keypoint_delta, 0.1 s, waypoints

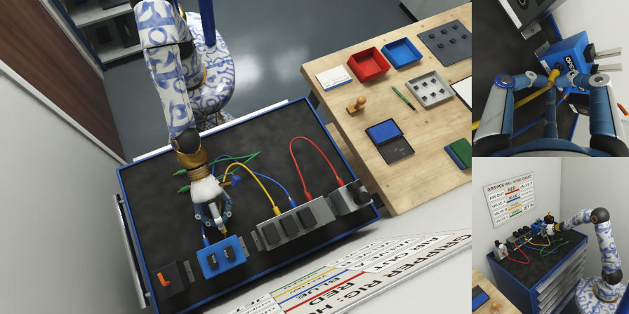R -50 733 77, 33 55 -77, -68 -43 -60, 9, tips 0 -12 134, 14 8 131, -8 5 133. Base. Camera 786, -1 94 35, 100 1 0

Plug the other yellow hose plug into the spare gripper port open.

R503501494493497494506505505t500506496i495497497m508495495 B500500500
